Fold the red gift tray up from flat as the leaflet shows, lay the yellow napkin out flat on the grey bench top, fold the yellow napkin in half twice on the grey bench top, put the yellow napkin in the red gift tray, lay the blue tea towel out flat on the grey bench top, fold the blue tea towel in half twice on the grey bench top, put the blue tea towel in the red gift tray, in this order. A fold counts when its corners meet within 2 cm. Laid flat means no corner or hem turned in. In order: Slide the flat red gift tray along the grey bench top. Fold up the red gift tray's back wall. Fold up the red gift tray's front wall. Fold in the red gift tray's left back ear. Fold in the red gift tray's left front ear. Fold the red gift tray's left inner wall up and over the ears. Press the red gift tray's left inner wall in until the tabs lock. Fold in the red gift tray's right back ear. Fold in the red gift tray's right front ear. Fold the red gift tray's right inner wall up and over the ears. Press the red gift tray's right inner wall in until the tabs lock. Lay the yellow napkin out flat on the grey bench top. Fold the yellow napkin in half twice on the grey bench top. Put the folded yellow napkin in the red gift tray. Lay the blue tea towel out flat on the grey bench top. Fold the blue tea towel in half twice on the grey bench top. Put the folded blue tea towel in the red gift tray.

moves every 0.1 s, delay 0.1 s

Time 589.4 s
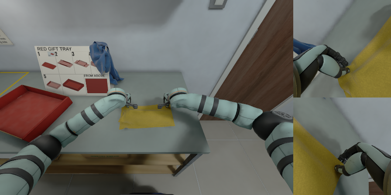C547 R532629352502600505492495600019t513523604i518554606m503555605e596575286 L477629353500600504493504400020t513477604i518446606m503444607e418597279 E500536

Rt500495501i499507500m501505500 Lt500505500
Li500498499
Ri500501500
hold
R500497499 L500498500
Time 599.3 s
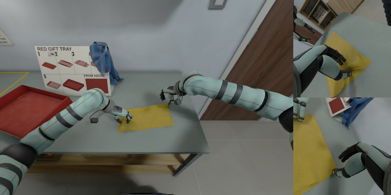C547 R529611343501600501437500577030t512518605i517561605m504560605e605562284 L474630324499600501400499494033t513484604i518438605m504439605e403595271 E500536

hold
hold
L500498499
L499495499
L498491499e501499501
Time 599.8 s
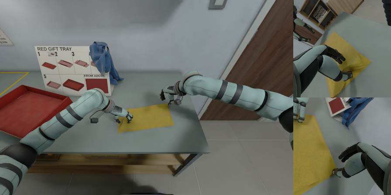C547 R529611343501600501437500577030t512518605i517561605m504560605e605562284 L473629324499600501400499494036t513485604i518437606m504437605e402594271 E500536

L497487499500499499500
L496484498500497499500
L494483497500497500500
L493484497499497500500
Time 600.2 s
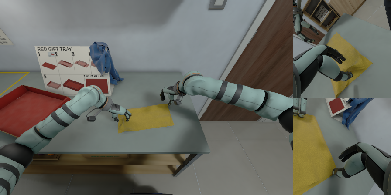C547 R529611343501600501437500577030t512518605i517561605m504560605e605562284 L472624323500600501400500492036t513485604i518437606m504437605e401593271 E500536

L493484498499496500500
L492484499500496500500
L494486498
L495490498500498500500
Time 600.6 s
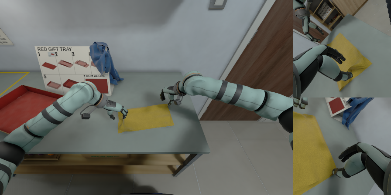C547 R529611343501600501437500577030t512518605i517561605m504560605e605562284 L469618323500600501401500486036t513485604i518437606m504437605e397589270 E500536

hold
hold
hold
R500500497500499501500t500501500 L500498500500496500500t500505500i500495500m500495500
R500501495501498501500 L500499501500492500500t500511500i500489500m500489500
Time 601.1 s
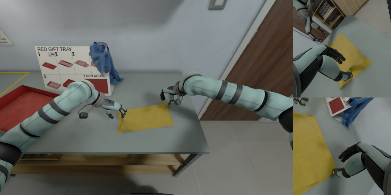C547 R529611343501600501437500577030t512518605i517561605m504560605e605562284 L468616323500600501401500485036t513485604i518437606m504437605e396588270 E500536

R501502492502498502500 L501500500500488500500t500515500i500484500m500485500
R502504490502498502500 L501501500500484500500t500513500i500487500m500487500
R502505489502497502500 L501501501500482500500
R502505490502497503500 L500501501500482500500
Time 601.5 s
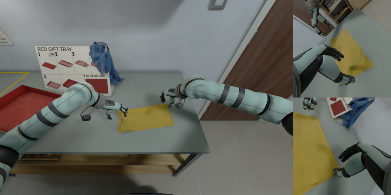C547 R529613340498600503434496575030t512519605i517561605m504560605e608564281 L468617324499600500407499464066t513500605i518421606m503421605e394589268 E500536

R502505490503497503500 L500501501500482500500e501507496
R502504490503497502500 L501501502500482500500
R501504489502497502500 L501501502501482500500
R501505489502497502500 L501501501501482500500
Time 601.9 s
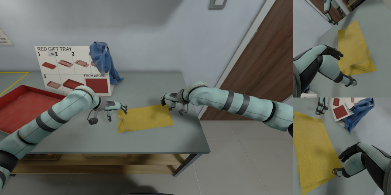C547 R530616336494600507431491572030t512519605i517561605m504560605e612567277 L469618325499600499420499440070t513502605i518420606m503419605e394591266 E500536

R501505489502497502500 L501501500500482500500
R501504489502497503500 L500502501500482500500
R501505490502497503500 L500502501500483500500
R501505491502497502500 L501501501500483500500
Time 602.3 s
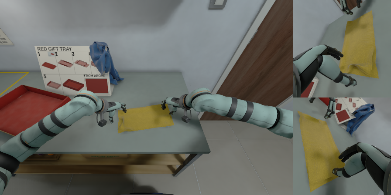C547 R530618332490599510428486568030t512519605i517561605m504560605e615569274 L469619326500600499440499420070t513502605i518420606m503419605e396593266 E500536

R501505491503497502500 L502501501500482500500
R501506491503497502500 L501501501500482501500
R501507492502498502500 L501501501500482501500
R501507493501499502500 L501502501500482500500
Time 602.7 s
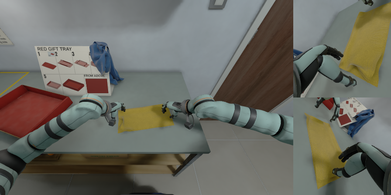C547 R530622328487598514426481564029t512519605i517561605m504560605e617572270 L469621328499600499464499407070t513502605i518420606m503419605e399595267 E500536

R501507495 L501505500500483500500
R501508496 L500508499501484500500
R500508497 L500513499501485500500
R500509497 L500516499501486500500
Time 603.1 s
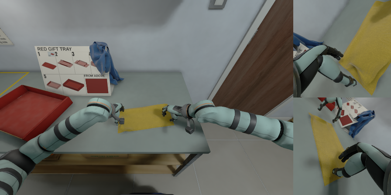C547 R530626327485598514425479563029t512519605i517561605m504560605e617575269 L469624328500600499489499401070t513502605i518419606m503419605e404600267 E500536

R500508497 L500514499501489501500
R499505498 L500510499501493501500
R499502499 L500504499500496500500
hold
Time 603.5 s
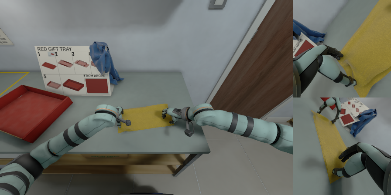C547 R530629326485598514425479563029t512519605i517561605m504560605e616577268 L469630329499600500504500400070t513502605i518419606m503419605e407604266 E500536

L499499499
hold
hold
L500499499
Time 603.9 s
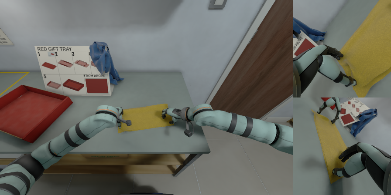C547 R530629326485598514426480563029t512519605i517561605m504560605e616577268 L469630329500600500504500400070t513502605i518419606m503419605e407604266 E500536

L500500499
L500501499
L500501499
L500501499
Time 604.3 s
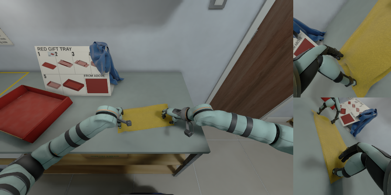C547 R530629326485598514426480564029t512519605i517561605m504560605e616577268 L469631329500600500504500400070t513502605i518419606m503419605e407604265 E500536

L500501499
R500499499 L500501499
hold
hold
hold
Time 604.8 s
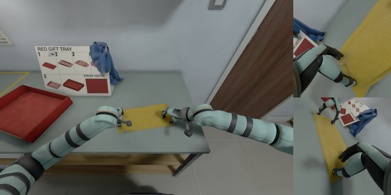C547 R531629326485598514426480564029t512519605i517561605m504560605e616577268 L469631329500600500504500400070t513502605i518419606m503419605e407604265 E500536

L500501497t500507499i500494499m500493500
L500501492t500511497i500491498m500488500
L500501491t501512497m500488500
Lt501509497i500496499m501490500
Lt500503499
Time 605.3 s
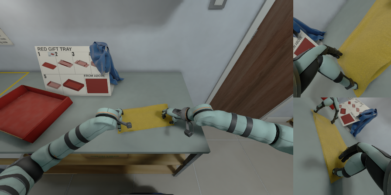C547 R530629326485598514426480563029t512519605i517561605m504560605e616577268 L469631327500600500504500400081t513511603i518412604m503410605e407605264 E500536

Lt500498501
Lm500501500
Lt500497501m500502500
Lt500498501m500503501
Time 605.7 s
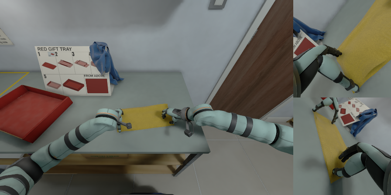C547 R530629326485598514426480564029t512519605i517561605m504560605e616577268 L469632326500600500504501400081t513513602i518410604m504405605e407605264 E500536

Lm500504501
Lm500505501
Lm500506501
Lm499507501
Lt500499500
Lm499507501
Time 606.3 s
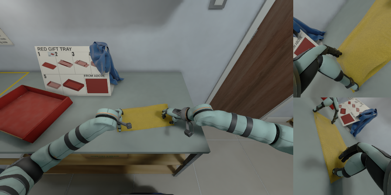C547 R530629326485598514426480564029t512519605i517561605m504560605e616577268 L469632327500600500504500400081t513511603i518410604m504408605e407605264 E500536

Lm500506501
hold
Lm500505501
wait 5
Lm501504502
hold
hold
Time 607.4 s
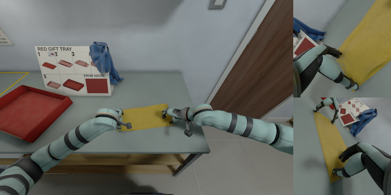C547 R530629326485598514426480564029t512519605i517561605m504560605e616577268 L469631327500600501504501400081t513510603i518410604m503411605e407605264 E500536

hold
hold
hold
hold
hold
Lm500503500
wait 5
R499501499 L500501498501500500500
R499504499
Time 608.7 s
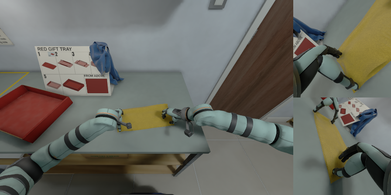C547 R530630326485598514426480563029t512519605i517561605m504560605e616577268 L469632326499600502504502400081t513510603i518410604m503411605e407605264 E500536

R500503499
R500501499 L500500499500500500500t500501500
Lm501502501
Rt501499500 Lm501501501
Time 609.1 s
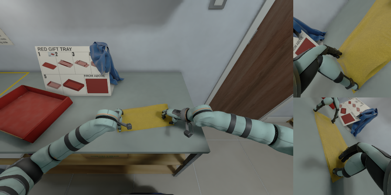C547 R530631326485598514426480564029t512519605i517561605m504560605e616578268 L470632327499600502504502400081t513511603i518410604m504412605e407605264 E500536

hold
Rt501498500
Lm500499500
Rt501498500
Lt500499500
R500500500
R502500500t501498500
R503501500 Lm500499500
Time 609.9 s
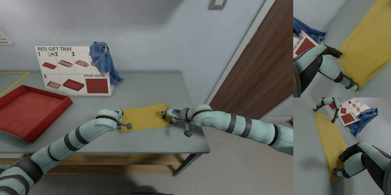C547 R531631327485598514425480564029t513519604i517561605m504560605e616578268 L470631327499600502505502400081t513511603i518410604m504411606e407605264 E500536

R504501500
R505500500 Lm500499499
R505501500t499496501
R503501500t498496501 Lt501498500
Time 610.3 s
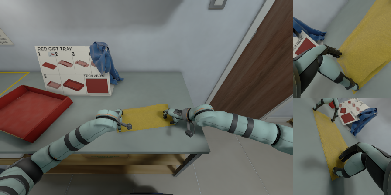C547 R533631327485598514426479564028t515520604i517561605m504560605e617577268 L470632326499600502504502400081t513511603i518410604m504411605e407605264 E500536

R502501500t497495501
R502501500 Lt500497500
Rt496494501 Lt500497500
Rt496493501 Lt499497500
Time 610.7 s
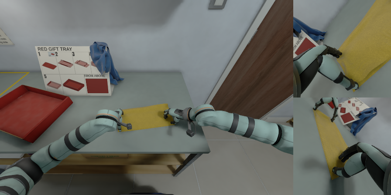C547 R533631327485598514426480564027t515521604i517561605m504560605e618576268 L470632327499600502504502400081t514509603i518410604m504410605e407605264 E500536

Lt499497500
Rt496493501 Lm499500500
Rt496493501 Lm499500501
Rt496492501
Rt496492501
Rt496492501
hold
Lt498500500
Rt496492500
Lm501500500
hold
Lt498499500
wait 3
Rt497493501
hold
Rt498493501
Lm500501500
R501502499t498493500
hold
hold
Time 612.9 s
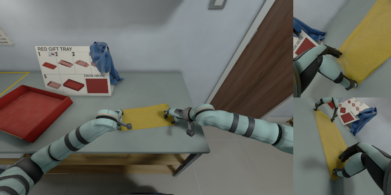C547 R533631327485598514426480564030t512518605i517561605m504560605e618576268 L470632327499600502505502400081t513506603i518410604m504410605e407605264 E500536

hold
hold
hold
Rt499493501
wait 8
Rt500494501
hold
Rt500494500
Lt499500500
hold
Lm499501500
Lm499501500
Rt500494501 L500501499501501500500m500501501
L499502499
L499503499501500500500
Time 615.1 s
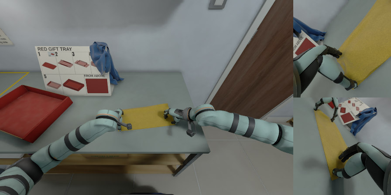C547 R533631327485598514426480564030t513518604i517561605m504560605e618576268 L470632327500600503504503400081t513506603i518410604m503411605e407605264 E500536

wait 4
Rt500494501
hold
R501501499 Lm500500499
R503500499 Lt500499500
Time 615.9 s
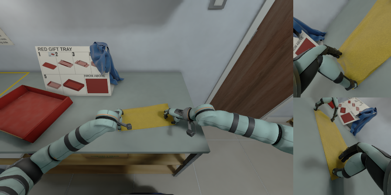C547 R533631327485598514426480564030t513518604i517561605m504560605e618576268 L470632327500600503504503400081t513506603i518410604m503411606e407605264 E500536

R505500499
R505500499
R504501500
R504501500t499496501
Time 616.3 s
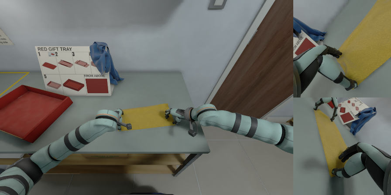C547 R535630327485598514426480564031t514517605i517561605m504560605e619575267 L470632327500600502504502400081t513506602i518410604m503410605e407605264 E500536

R505501500
R505500500
R504501501t497495500 Lm501500501
R503501500t497496500
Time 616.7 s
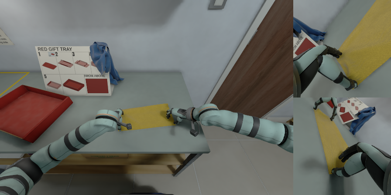C547 R537630327485598514426479564030t515518605i517561605m504560605e619574266 L470632327500600502504502400081t513506602i518410604m503410605e407605264 E500536

R503500500
Rt496496500
hold
hold
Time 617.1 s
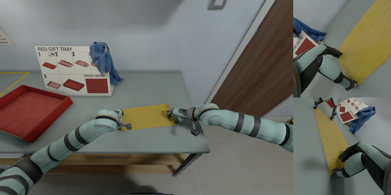C547 R538630328485598514426480564031t512517605i517561605m504560605e620574266 L470632327500600503504503400081t513506602i518410604m504410605e407605264 E500536

Rt498498499 Lm500501500
hold
hold
Rt499499500 Lm499501500
hold
hold
Rt500500501
hold
Rt500501500
hold
Rt501500500
hold
Rt501500500
Lt501499500
hold
hold
Lt501499501
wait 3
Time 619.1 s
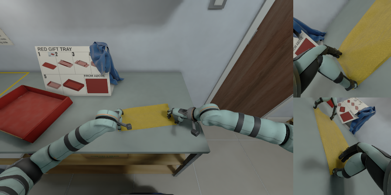C547 R538631327485598514426480564030t513518604i517561605m504560605e620574266 L470632327500600503504503400081t513507603i518410604m503411605e407605264 E500536

L499503499
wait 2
R499495499 L499498499t501499500
R499490499 L499493500501501500500
R498486499500499499500 L501486502501504500500
R498484499499498498500 L503482504500508500500t499503501m500499500
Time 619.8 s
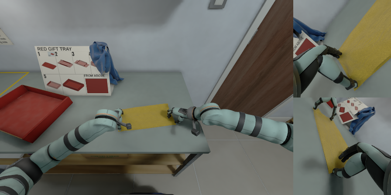C547 R538628327485598514425480563030t513518604i517561605m504560605e620571266 L470630327500600503502503400081t514506603i518410604m503411605e406604264 E500536

R497485500498496497500 L505483507500512500500t499504500
R496487501498495496500 L506485509500516500500t499504500
R495489501497495496500 L506487510499517500500
R495489501497494495500 L507488510499517500500
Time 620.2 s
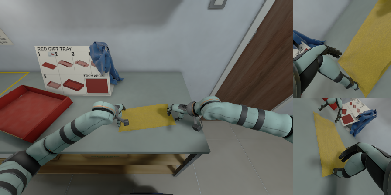C547 R537622328489599511421485559030t513518604i517561605m504560605e619566270 L472623330500600502482502402081t513510603i518410604m503410605e404598269 E500536

R495489501497494495500 L507488510500517500500
R495489501497495496500 L507488509500517500500
R495489501497495496500 L507487509499517500500
R495488501497494496500 L507487509499518500500
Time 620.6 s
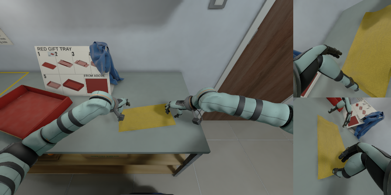C547 R535619328495600506416493554030t513518604i517561605m504560605e617562274 L475619334499600502460501408081t513511603i518410604m503410605e404594273 E500536

R494489500498494496500 L508488509499517500500
R493490500498494497500 L509488510499517500500
R492490500499494498500 L511489510500517499500
R491489500500493499500 L512489511501517499500
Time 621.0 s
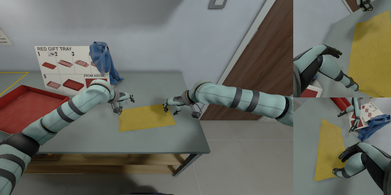C547 R532614328500600501411500545030t513518604i517561605m504560605e613558278 L479614339499600500435499424081t513511603i518410604m503410605e407588279 E500536

R491489500500492500500 L512489511500517500500
R490489501500492500500 L513490511500517500500
R490490501500493500500 L512490512500517500500
R489491500500493501500 L512490512500517500500
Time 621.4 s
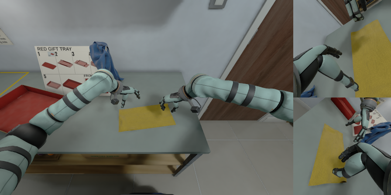C547 R528610329501600501406500534030t513518604i517561605m504560605e609557282 L485610344500600500417499444081t513511603i518410604m503410605e413583285 E500536

R492492500500494500500 L510492509501513500500
R494494500500496500500 L507494505501509499500
R497496499 L504496501500505499500
hold
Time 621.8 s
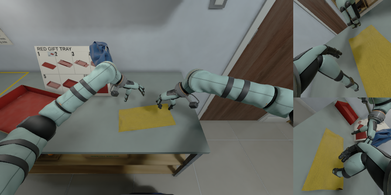C547 R525607329500600501404500527030t513518604i517561605m504560605e607557283 L489607347500600500408500460081t513511603i518410604m503410605e418581288 E500536

hold
hold
R496501497500497500500t500494500i500505500m500506500 L501501500501502501500t500495501i500510501m500506500
R492504495500495500500 L504504500501503501500t500489501i500515501m500511500
